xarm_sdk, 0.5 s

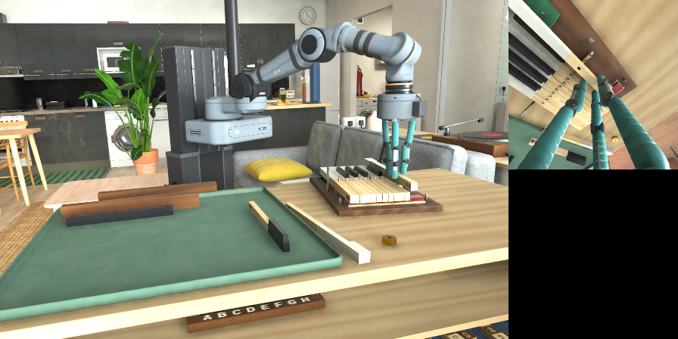R 716 25 77, 0 0 -100, 66 75 0, 25. Base. Camera 1149 -894 303, -71 68 -21, 70 72 -4
arm.set_servo_cartesian([715.9, 24.9, 77.2, 179.9, 0.1, 138.6])
arm.set_gripper_position(163)
base.move(0.0, 0.0, 0.0)

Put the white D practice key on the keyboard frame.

arm.set_servo_cartesian([715.0, 25.9, 73.8, 180.0, 1.8, 138.7])
arm.set_gripper_position(100)
